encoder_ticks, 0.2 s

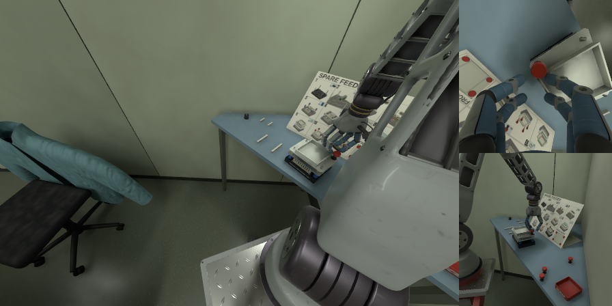R joints 51 20 119 0 41 -127, 591 -356 110, 0 0 -100, 23 97 0, 30, tips 19 -23 147, 18 23 147, -18 22 146, -18 -23 147. Torso joints 355. Base. Camera 307 166 527, 66 -21 -73, -30 -95 0
2625,2276,3404,2047,2511,600,30,19,-23,147,18,23,147,-18,22,146,-18,-23,147,355,0,0,2048

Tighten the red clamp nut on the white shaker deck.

2618,2268,3416,2048,2507,288,30,19,-23,147,18,24,147,-18,23,146,-18,-23,147,355,0,0,2048
